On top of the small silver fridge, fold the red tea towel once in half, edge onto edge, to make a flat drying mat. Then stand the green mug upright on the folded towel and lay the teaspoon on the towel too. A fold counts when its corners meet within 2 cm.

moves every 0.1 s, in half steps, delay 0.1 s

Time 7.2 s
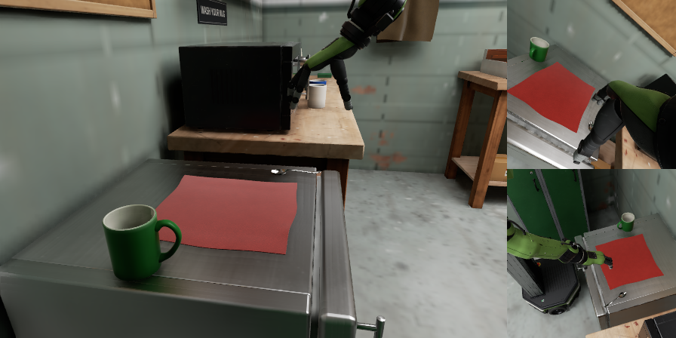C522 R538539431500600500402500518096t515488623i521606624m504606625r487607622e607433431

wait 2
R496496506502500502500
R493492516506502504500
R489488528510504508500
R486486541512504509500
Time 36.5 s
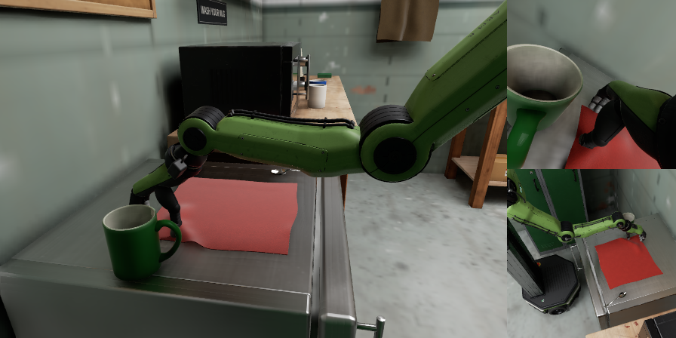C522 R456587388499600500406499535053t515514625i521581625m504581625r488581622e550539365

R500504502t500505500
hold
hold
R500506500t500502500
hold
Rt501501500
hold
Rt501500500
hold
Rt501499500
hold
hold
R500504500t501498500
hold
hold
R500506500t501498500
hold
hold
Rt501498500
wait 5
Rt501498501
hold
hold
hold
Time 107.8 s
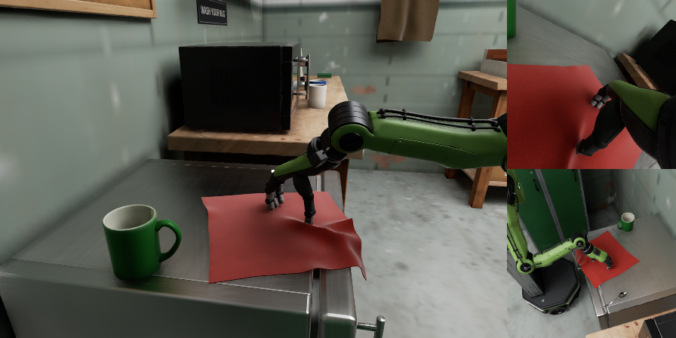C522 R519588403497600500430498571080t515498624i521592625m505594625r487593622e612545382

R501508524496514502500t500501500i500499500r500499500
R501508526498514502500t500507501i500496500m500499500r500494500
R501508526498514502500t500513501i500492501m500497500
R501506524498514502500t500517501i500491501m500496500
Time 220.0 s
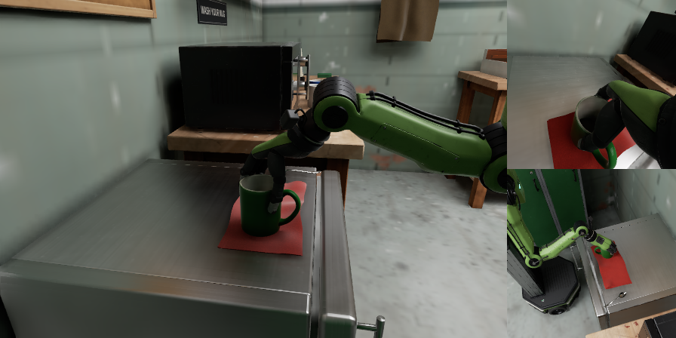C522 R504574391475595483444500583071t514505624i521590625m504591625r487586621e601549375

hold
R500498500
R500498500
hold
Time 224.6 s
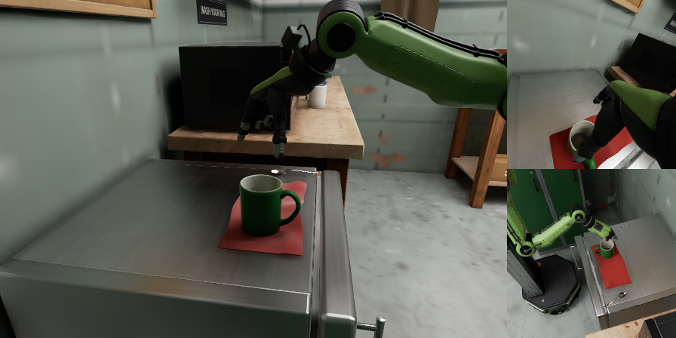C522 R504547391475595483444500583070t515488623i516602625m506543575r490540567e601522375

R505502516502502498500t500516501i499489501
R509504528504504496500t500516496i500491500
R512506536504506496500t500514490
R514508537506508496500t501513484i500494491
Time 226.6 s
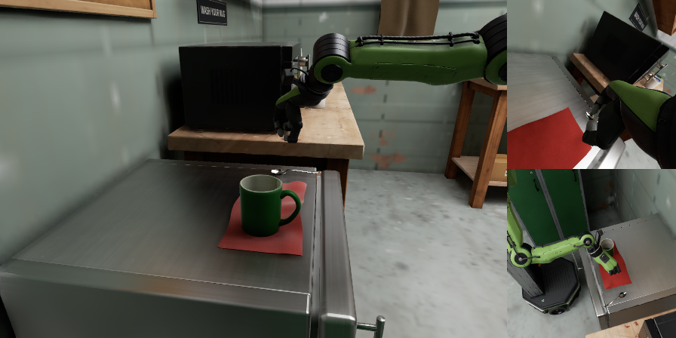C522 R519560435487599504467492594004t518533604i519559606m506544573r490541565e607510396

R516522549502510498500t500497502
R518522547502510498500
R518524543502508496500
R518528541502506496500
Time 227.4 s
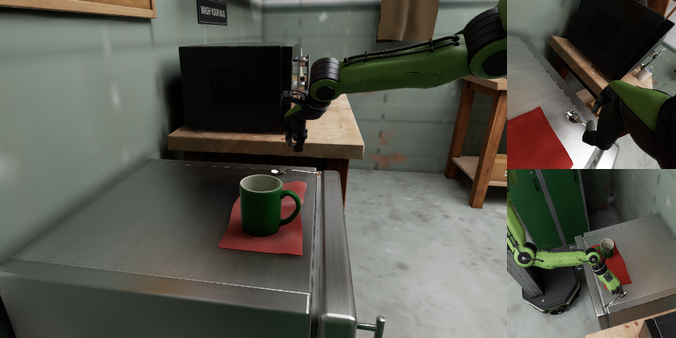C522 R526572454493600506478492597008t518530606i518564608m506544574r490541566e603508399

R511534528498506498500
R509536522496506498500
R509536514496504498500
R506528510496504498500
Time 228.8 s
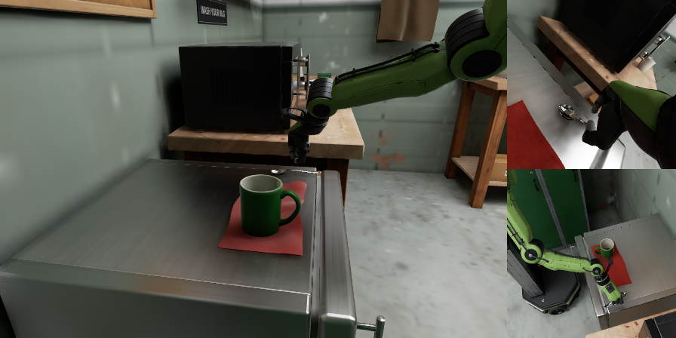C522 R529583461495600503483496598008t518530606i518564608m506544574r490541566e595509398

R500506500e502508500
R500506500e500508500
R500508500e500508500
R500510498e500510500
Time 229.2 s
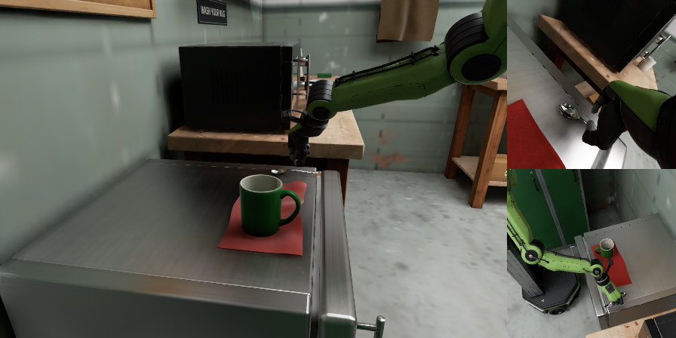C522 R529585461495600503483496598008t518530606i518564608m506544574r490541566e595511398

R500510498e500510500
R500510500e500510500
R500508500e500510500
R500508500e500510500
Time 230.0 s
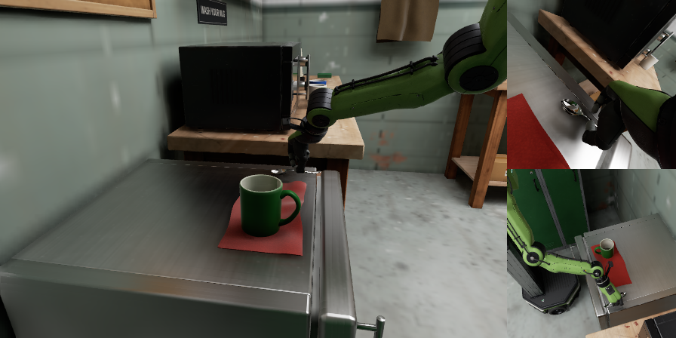C522 R529589461495600503483496598008t518530606i518564608m506544574r490541566e595515398

R500508500e500508500
R500506500e500508500
R500506498e500506500
R500506498e500506500
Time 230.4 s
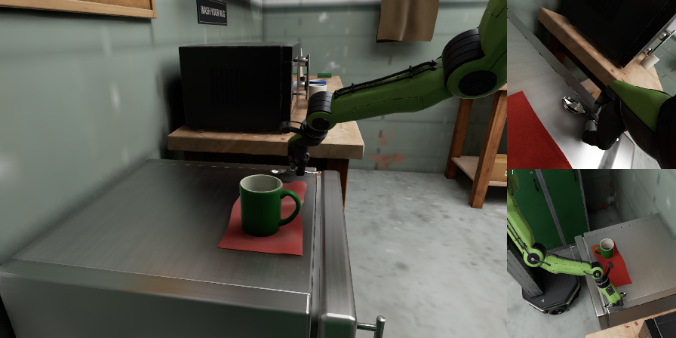C522 R529591461495600503483496598008t518530606i518564608m506544574r490541566e595516398

R500504500e500506500
R500502500
hold
hold
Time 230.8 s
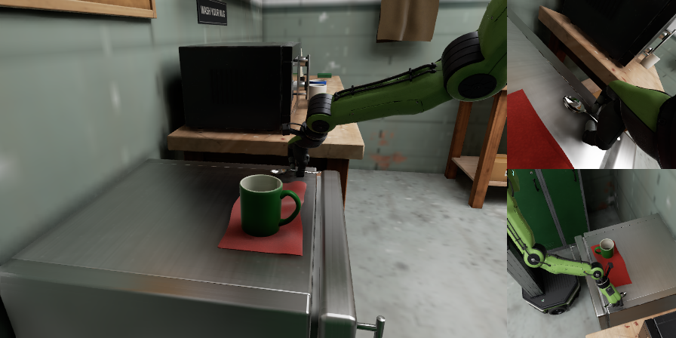C522 R529592461495600503483496598008t518530606i518564608m506544574r490541566e595517398

hold
R500504500
R500506500
hold
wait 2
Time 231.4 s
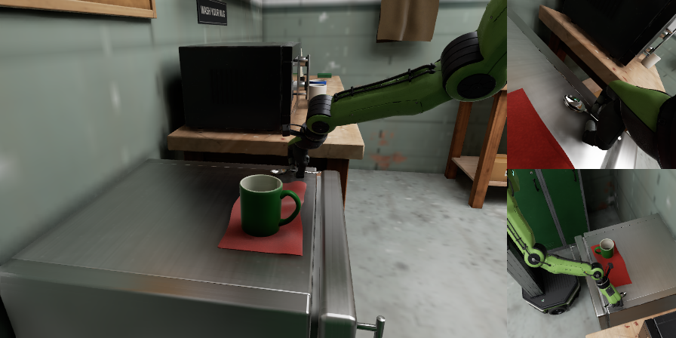C522 R529592460495600503483496598008t518531606i518564608m506544574r490541566e594517398

hold
hold
hold
R500502498
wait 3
Rt500504501i501495500
hold
Ri500495500
Rt500502500i500495500
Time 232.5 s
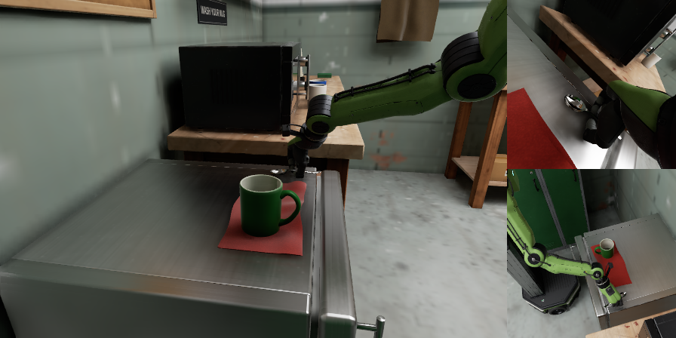C522 R529592460495600503483497598002t518534606i519559608m506544574r490541566e594517398

Ri500495500
Rt500502500i501495500
Rt500502500i501495500
Rt500503500
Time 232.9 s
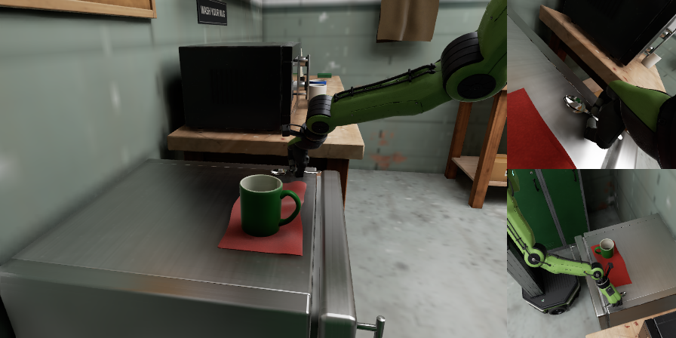C522 R529592460495600503483497598000t518536606i519554608m506543574r490541566e594517398

Rt500499500i499500500
Rt500502499i500497499m500500499r500500499
Rt501504498i501495498m500500497r500500497
hold
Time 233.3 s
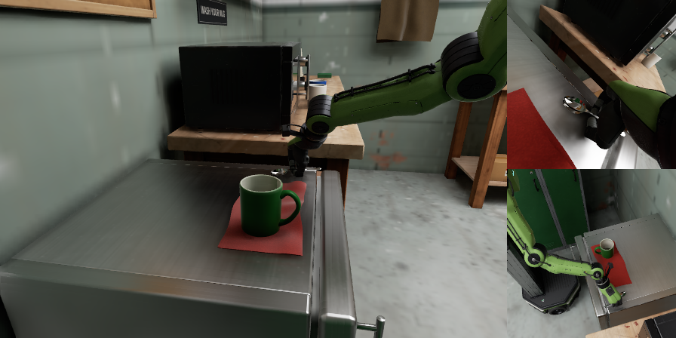C522 R529592460495600503483497598000t518537606i519551607m506543574r490541566e594517398

Rt500504498m500500497r500500497
Rt500504498i500497498m500500497r500500497
R500500500t500504499i500498499r500500498
Rt500499500i499504500m500500501r500500501
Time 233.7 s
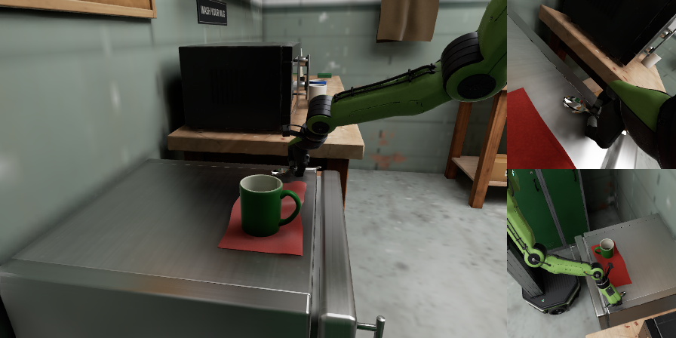C522 R529593460495600503483497598000t518539605i520550607m506544569r490541562e595517398

Rt500494501i498511501r500500504
Rt500491502i498513501m500500502r500500504
Ri499511501m500500502
Rt500494501i499507500m500500502
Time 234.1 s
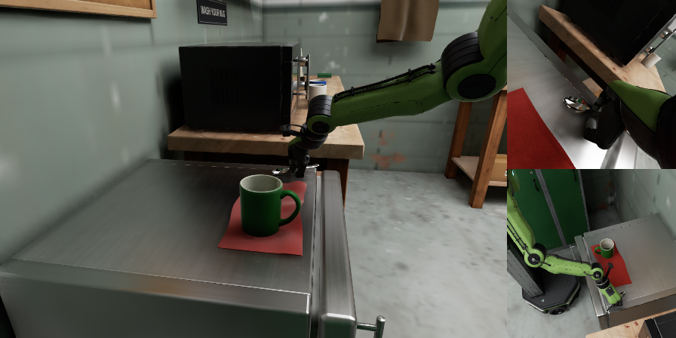C522 R529592460495600503483496598004t517533606i518561608m506543571r490541565e595517398

Rt500495501m500500502
Ri499500500m500500502
Rt500497501
Rt500502500i500497499m499500500
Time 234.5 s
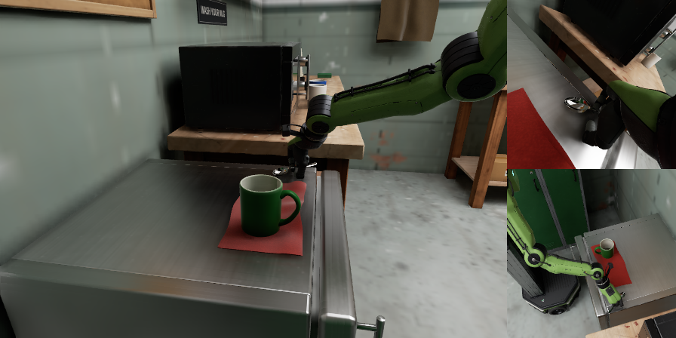C522 R529592460495600503483496598009t517530606i517565608m506543574r490541566e594517398

Rt501505499i501496498m500500497r500500497
Ri501496498
Rt500499501i500500501m500500501r500500501
R500496500t499496502
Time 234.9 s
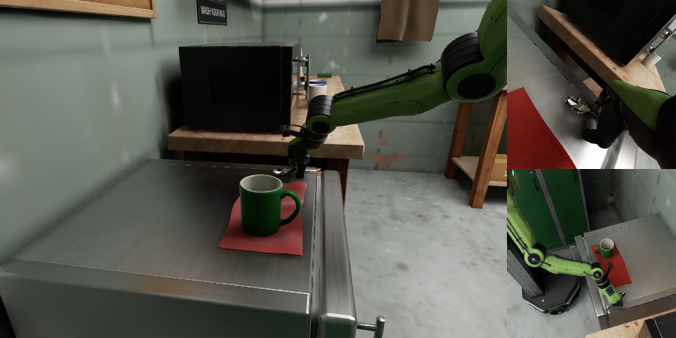C522 R529593460495600503483497598003t518534605i518561606m506543571r490541563e594517398

R500494500t499495502
R500494500t500497501
R500494500t500499500
Rt501501500
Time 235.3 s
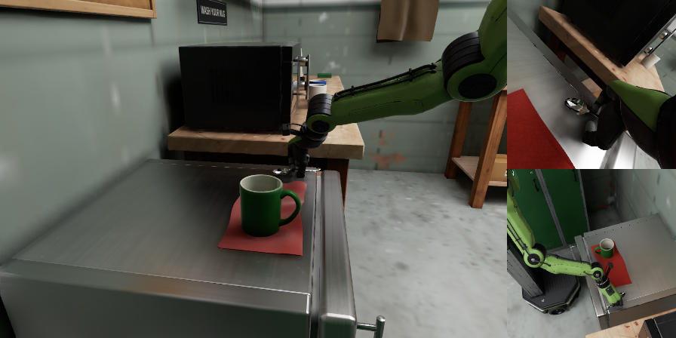C522 R529592460495600503483496598009t517529607i518563608m506543574r490541566e595517398

Rt500501500
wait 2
R500500504
R500500506
R500500508
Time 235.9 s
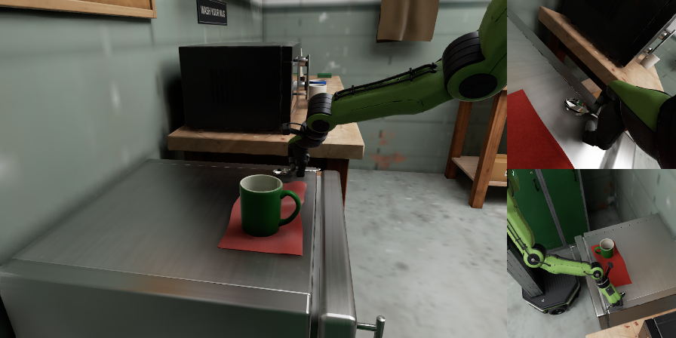C522 R529591461495600503483496598008t517530607i518563608m506543574r490541566e595517398

R500500506500500500500
R500500504
hold
hold
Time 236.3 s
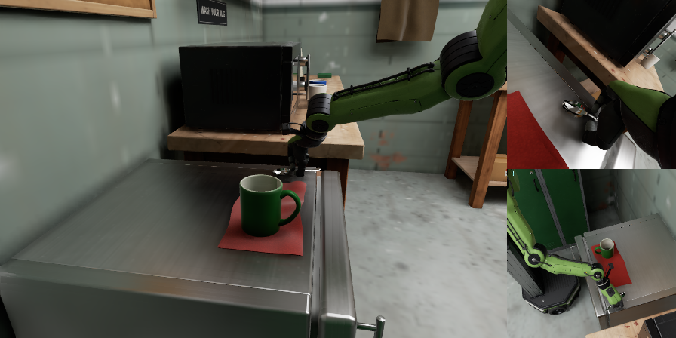C522 R529592462495600503483496598008t517530607i518563608m506543574r490541566e594517398

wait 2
Rt500504500i500496500
Rt500505500i500495500
Ri500495500
Ri501495500
Ri501495500
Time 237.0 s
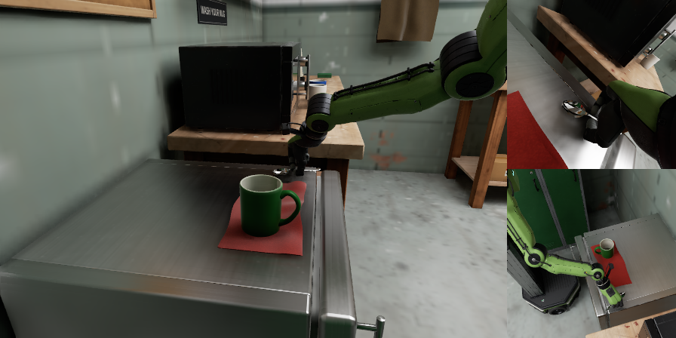C522 R529592462495600503483496598001t517535607i518559608m506543574r490541566e594517399

Rt500502499i501494499
Rt500502499i500495499
Rt500501500i500498500
Rt500501499i500498499
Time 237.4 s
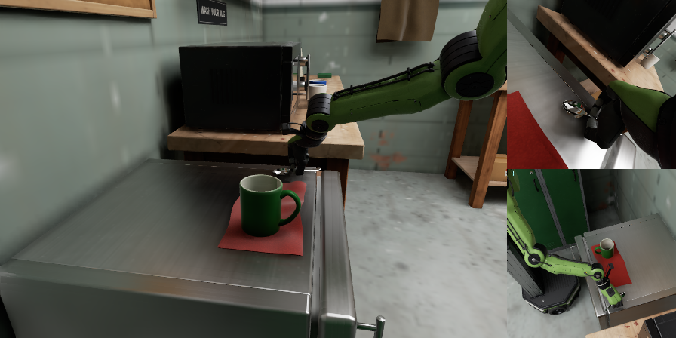C522 R529592462495600503483496598000t517536607i519554608m506543574r490541566e594517399

Rt501503497i501496497m500500497r500500497
hold
Rt501504498i501495498m500500497r500500497
Rm500500497r500500497
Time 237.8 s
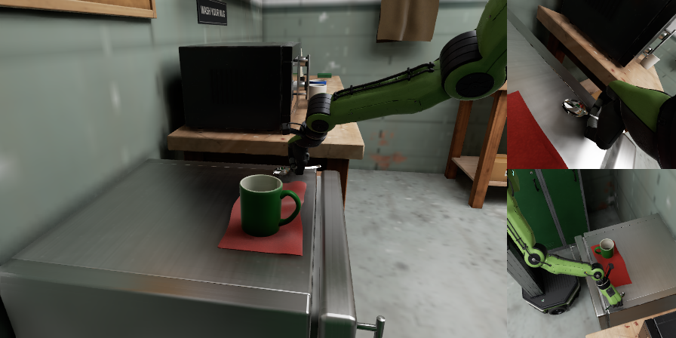C522 R529592462495600503483496598000t518537605i519551606m506543571r490541563e594517399

Rt500503500m500500497
Ri500497499m500500497r500500497
Rt500503499m500500497r500501497
Rt500504499i501496498m500500497
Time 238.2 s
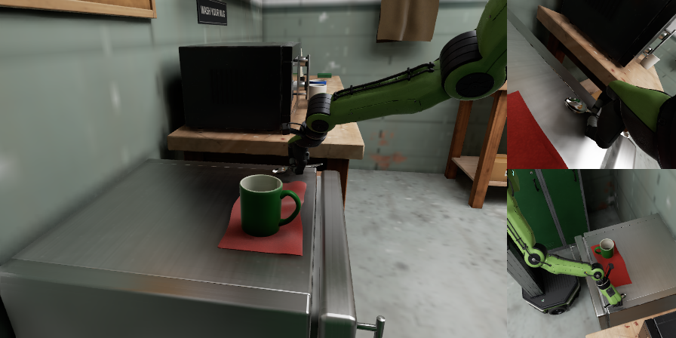C522 R529592462495600503483496598000t518539605i519550607m506543567r490541560e594517399

Rm500500497r500501497
Rm500501498
Rm500501498r500501498
Rm500501499
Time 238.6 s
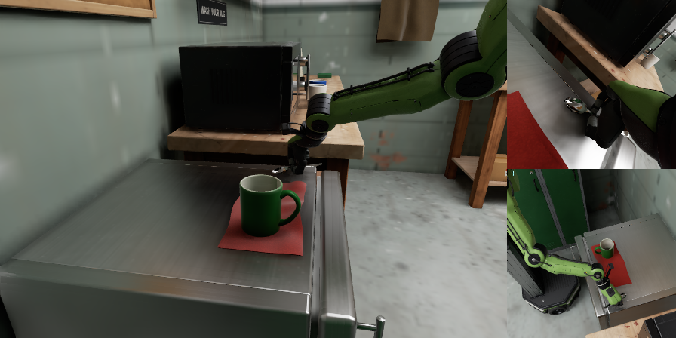C522 R529592462495600503483496598000t518539606i520550607m506544564r490542556e594517398

Rm500501499
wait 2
R500500498
R500502494
R502504492
R502504492
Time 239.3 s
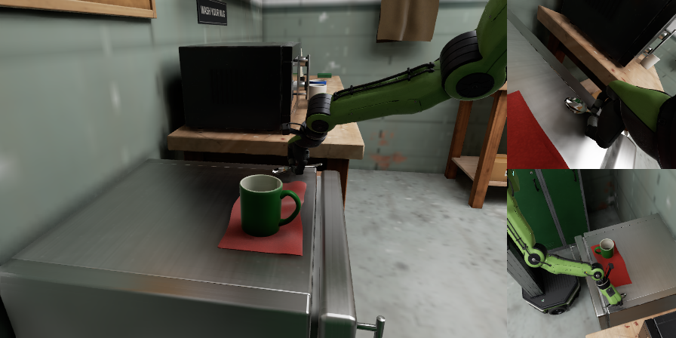C522 R529592461495600503483496598000t517539606i520550607m506545563r490543556e595517398

hold
hold
hold
Ri500498498m500500501r500500501
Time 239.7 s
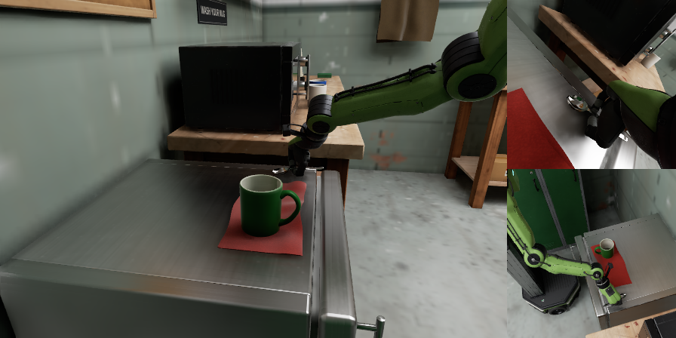C522 R529592461495600503483496598000t517539606i520550607m506545563r490543556e595517398

Rt500498501i499505500m500499505r500499504
Rt500492502i498512500m500499509r500500507
Rt500490501i498513500m500499506r500498509
hold
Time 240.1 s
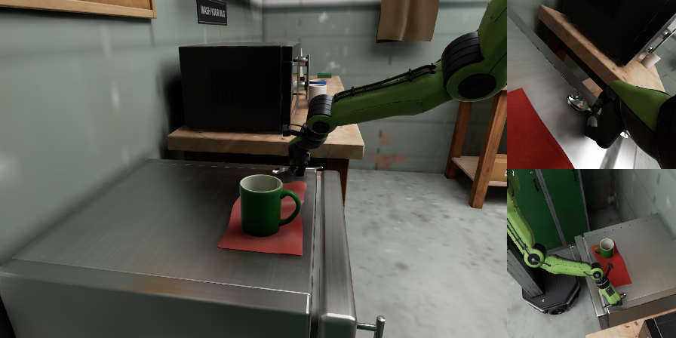C522 R529592461495600503483496598000t517537606i519555607m506544568r490542560e595517398

Rt500494500m500500502
hold
Rt500497500m500500502
Rm500500502
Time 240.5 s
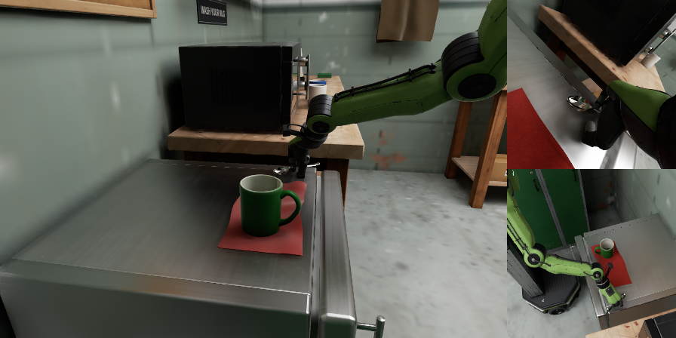C522 R529592461495600503483496598010t517529606i518565607m506544572r490540566e595517398

Rm500500502
hold
R500500500500500500500t500501500
R500498500
R500496498
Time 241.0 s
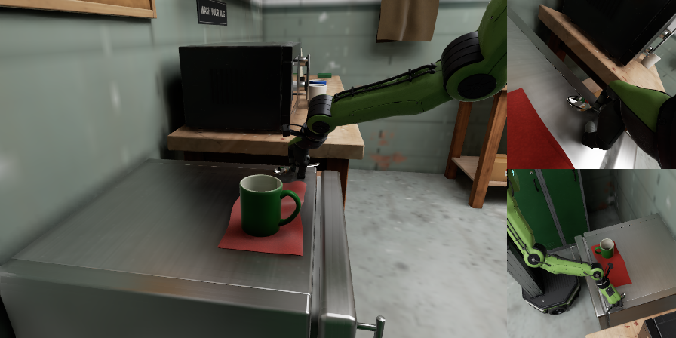C522 R529592461495600503483496598011t517528606i518565607m506543574r490540566e595517398

R500492500
R500492500502500500500t500501500
R500492500
Ri500500501
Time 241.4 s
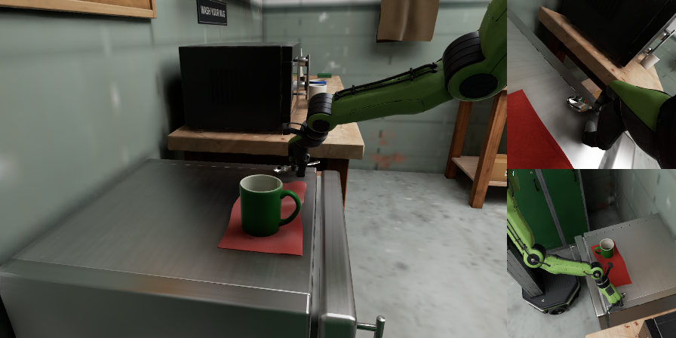C522 R529591460495600503483496598010t517529606i518565607m506543574r490540566e596517398

hold
hold
hold
Ri500499499
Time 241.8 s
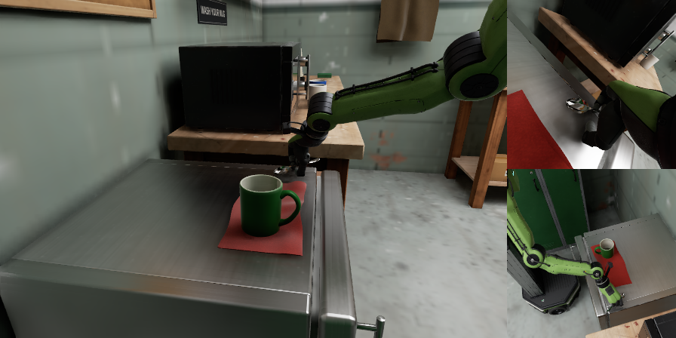C522 R529591461495600504483496598010t517529606i518565609m506543574r490540566e596517398

hold
R500500498
R500500496
R502500492
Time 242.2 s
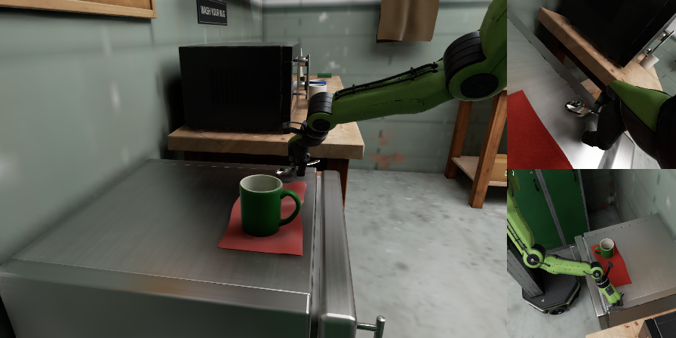C522 R529591460495600503483496598010t517530606i518565608m506543574r490540566e596517398

R502498490
R502498490500500500500
R502500490
R502500490
